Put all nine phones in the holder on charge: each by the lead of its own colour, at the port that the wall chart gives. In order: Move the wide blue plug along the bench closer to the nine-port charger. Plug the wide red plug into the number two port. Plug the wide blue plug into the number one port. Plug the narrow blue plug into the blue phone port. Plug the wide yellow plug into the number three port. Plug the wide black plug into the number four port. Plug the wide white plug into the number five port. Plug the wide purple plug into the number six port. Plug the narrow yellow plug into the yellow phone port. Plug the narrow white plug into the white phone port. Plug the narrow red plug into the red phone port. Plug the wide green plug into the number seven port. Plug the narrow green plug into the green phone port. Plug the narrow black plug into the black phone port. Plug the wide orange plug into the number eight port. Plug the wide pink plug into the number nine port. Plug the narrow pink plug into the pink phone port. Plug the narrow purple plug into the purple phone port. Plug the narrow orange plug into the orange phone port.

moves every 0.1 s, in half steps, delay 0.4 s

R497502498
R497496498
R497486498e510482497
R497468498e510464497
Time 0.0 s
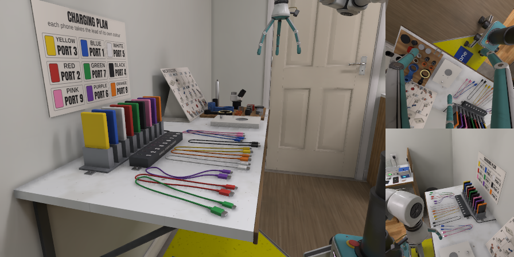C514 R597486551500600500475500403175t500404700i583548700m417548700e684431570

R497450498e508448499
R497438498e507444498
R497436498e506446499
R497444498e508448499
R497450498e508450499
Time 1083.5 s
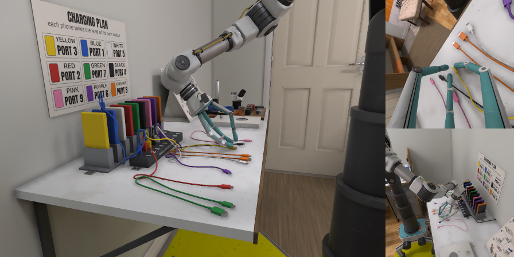C514 R532561450566574489427567512018t500493699i517510700m483510700e561461483

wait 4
R503502502
hold
hold
R504502505502510504500
R503504510502520507500
R503506512503530510500
R503506512503532512500
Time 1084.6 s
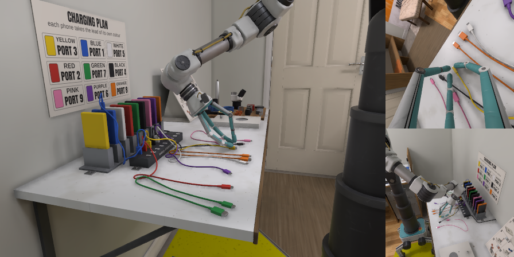C514 R532561450566574489427567512016t500496699i517510700m483510700e561461483

R503506512503532512500
R503506512503530512500
R502508507501522508500
R500510503
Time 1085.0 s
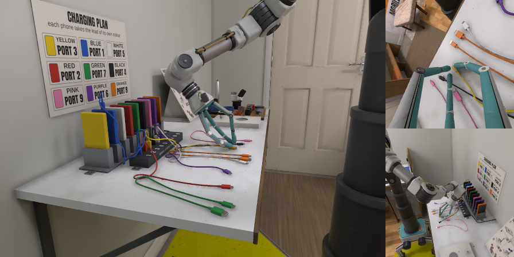C514 R532561451561577481426563523016t500496699i517510700m483510700e566460487

R500508497
hold
R499504494
R499504494
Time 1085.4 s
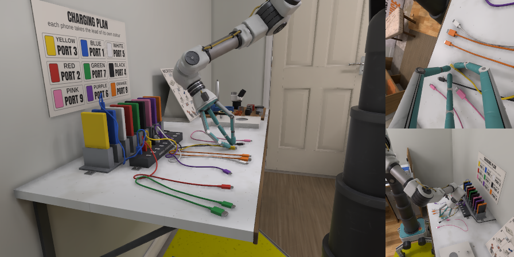C514 R531563452553581474427559535016t500496699i517510700m483510700e572459490

R499506494
R499506494
R500506493t500500499
R499506492
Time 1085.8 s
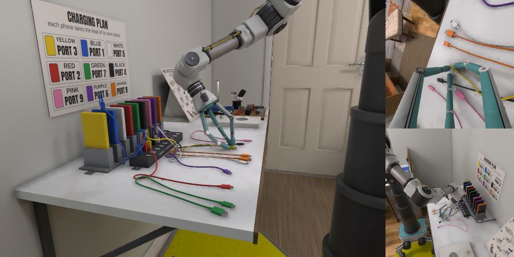C514 R531563451553581474427559535016t500496699i517510700m483510700e572459490

Rt500500498
R501506496
Rt500501499
R501504498t500502501
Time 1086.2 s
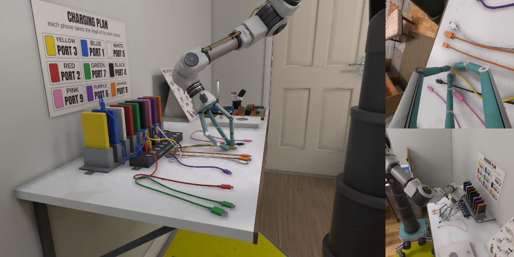C514 R530564450553581474427559535016t500496698i517510700m483510700e571460489

Rt500503501m500500499
Rt500502502m500501499
Rt500500501i501501500
Rt500499500i502502500m500501500
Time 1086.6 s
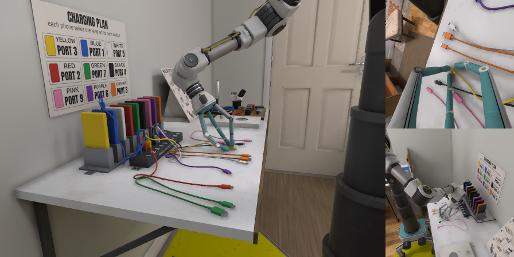C514 R530564450553581474427559535016t500496698i517510700m483510700e570460488

Ri503502500m502499500
Rt500499499i496498500m506497501
Ri495498501
Rm503499500
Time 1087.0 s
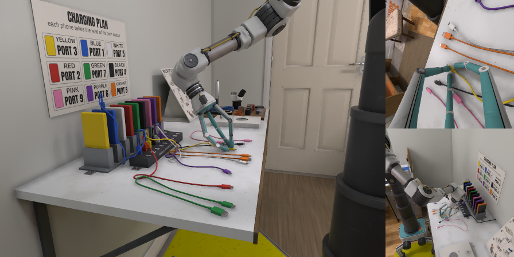C514 R530564449553581474427559535015t500497699i517509699m483510699e570460488

Ri498499500m500500499
Rm499501500
Ri500500499
Ri501500500
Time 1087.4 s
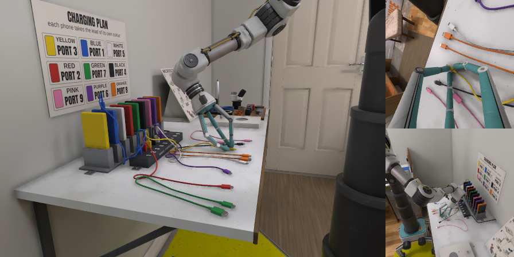C514 R530565449553581474427559535009t500496698i513508700m488507700e570460488

hold
hold
R502504501
hold
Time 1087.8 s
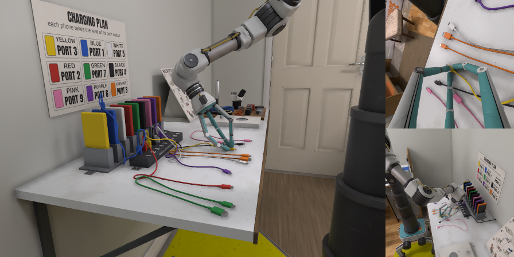C514 R530565449553581474427559535010t500496698i513508700m487508700e570460488

R502506501
Rm499500500
Ri500501500m499501500
Ri500502500m499502500
Ri500503500m499503500
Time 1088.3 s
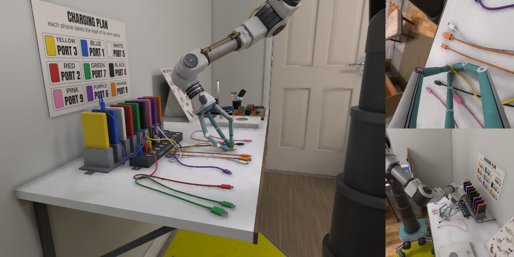C514 R530565450553581474427559535010t500496698i513507700m487507700e570461488

Ri501504501m499504501
Ri499503501m501503501
Ri494500501m506500501
Rm507500501
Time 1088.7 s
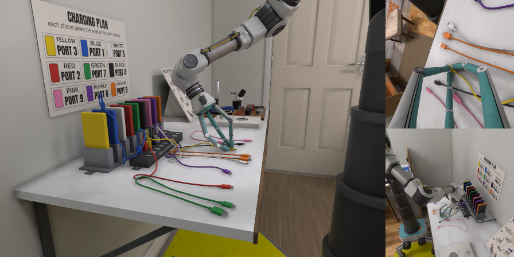C514 R530565449553581474427559535009t500496698i513507699m487507699e570461488

Ri493500501m507500501
R504504501i492499500m508500500
Ri491499498m509500498
Ri491500497m510500497
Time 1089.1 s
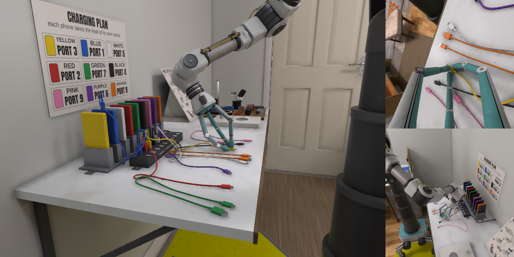C514 R530565450553581474427559535006t500496698i511506700m489506700e570461488

Ri494502497m507501497
Ri495503497m506503497
Ri495504497m505503497
Ri494503497m506503497
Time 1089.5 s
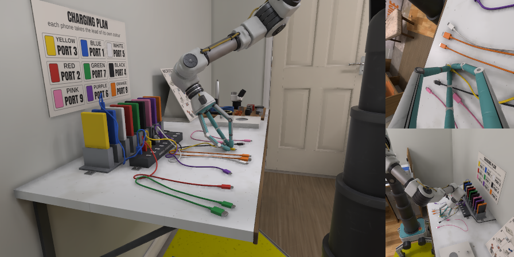C514 R530565450553581474427559535005t500496698i510505701m490505701e570461488

Ri492502498m507501498
Ri491500499m507500499
hold
hold
